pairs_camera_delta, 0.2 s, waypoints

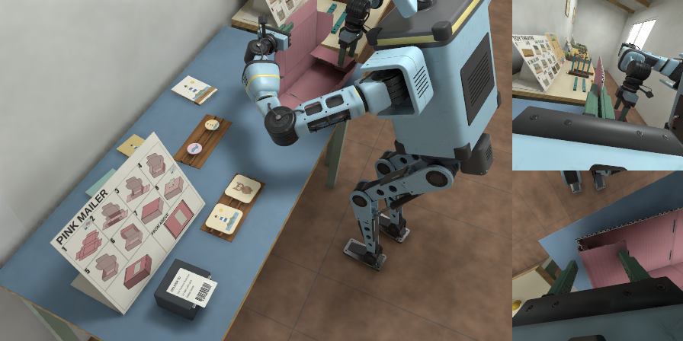R 356 -447 1863, -7 71 70, -60 53 -60, 77. L 118 -520 1685, 58 -62 53, 81 39 -43, 3. Base. Camera 2041, 0 -64 -77

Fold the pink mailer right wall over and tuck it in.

R: position x=+6 y=+1 z=+1 rotation rx=+0.0 ry=+3.8 rz=+4.6 grip=+7 | L: position x=+0 y=+0 z=+0 rotation rx=-0.1 ry=+0.0 rz=+0.0 grip=+2 | base forward=+0 left=+0 turn_left=+0.0
